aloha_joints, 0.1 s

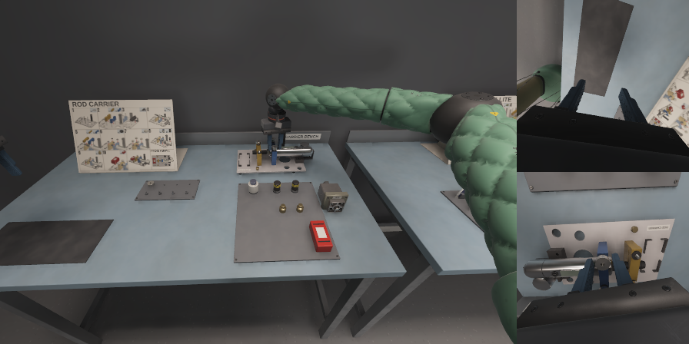R joints 95 28 -98 84 -85 84 -137, 883 -68 98, 0 0 -100, -23 97 0, 33. L joints 77 96 -65 117 97 -100 -65, 527 638 215, 0 0 -100, 100 6 0, 62. Torso joints 624. Base. Head 0 38. Camera 148 5 539, 79 0 -62, 0 -100 0
[1.339, 1.682, -1.129, 2.049, 1.689, -1.738, -1.130, 0.56, 1.663, 0.487, -1.718, 1.472, -1.485, 1.467, -2.397, 0.30, 0.624, 0.000, 0.000, 0.000, -0.003, 0.658]

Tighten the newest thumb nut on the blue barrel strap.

[1.339, 1.682, -1.130, 2.050, 1.689, -1.737, -1.130, 0.56, 1.658, 0.487, -1.711, 1.473, -1.489, 1.473, -2.557, 0.00, 0.624, 0.000, 0.000, 0.000, -0.003, 0.658]
